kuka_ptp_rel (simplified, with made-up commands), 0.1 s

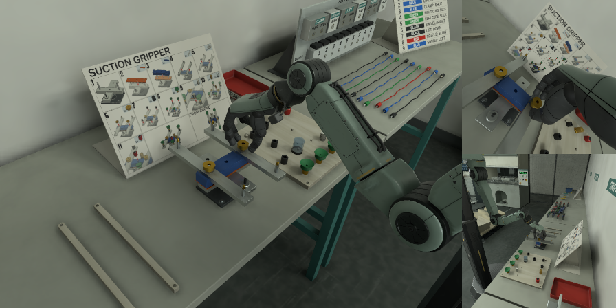R joints 75 12 105 10 -79 -17, 277 -534 110, -1 -5 -100, 54 -84 4, 33, tips 19 30 149, 31 82 150, 8 82 150, -13 48 80. Torso joints 749. Base. Camera 611 143 669, -32 -71 -62, -93 36 6

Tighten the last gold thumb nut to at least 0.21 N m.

PTP_REL {A1 1.66, A2 1.57, A3 -2.27, A4 5.30, A5 -2.29, A6 -8.14}
GRIP(32.9)
